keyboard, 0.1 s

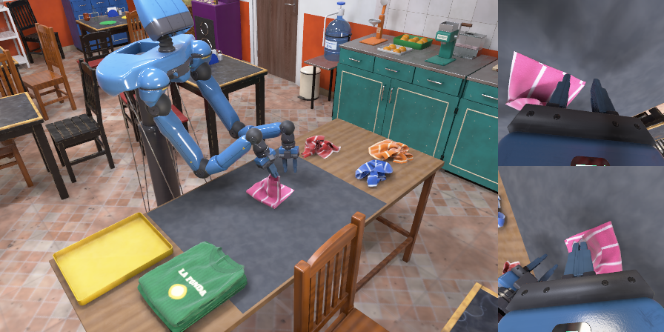R 86 1020 1441, 41 91 -2, -73 31 -61, 2. L 175 1098 1590, 8 98 -20, 95 -14 -29, 40. Base. Camera 1981, -2 56 83, 100 3 0

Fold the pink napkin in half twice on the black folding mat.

R> a10 r1 s9 k1 z4 L> a1 f5 s11 i1 e3
